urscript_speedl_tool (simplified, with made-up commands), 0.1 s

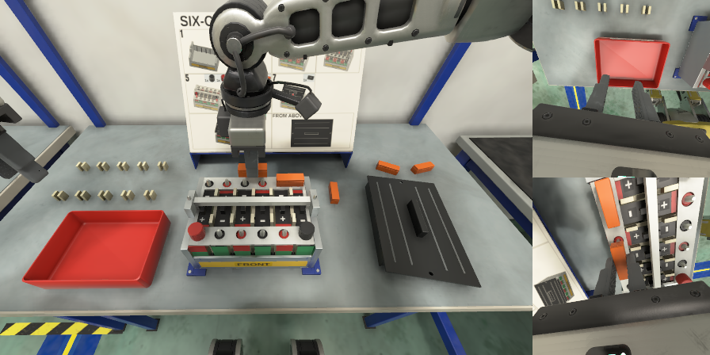R -25 280 273, 0 100 0, 1 0 -100, 17. L -342 214 201, 0 100 0, 99 0 -17, 36. Base. Head 0 49. Camera 431, 0 75 66, 100 0 0

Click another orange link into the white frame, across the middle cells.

right: speedl(in_tool([-0.001, 0.000, 0.041, 0.00, 0.00, 0.00]), a=5)
right: rq_move(254)
left: speedl(in_tool([0.000, 0.000, 0.000, 0.00, 0.00, 0.00]), a=5)
left: rq_move(172)
set_base([0.000, 0.000, 0.00])
set_head([0.00, 0.00])
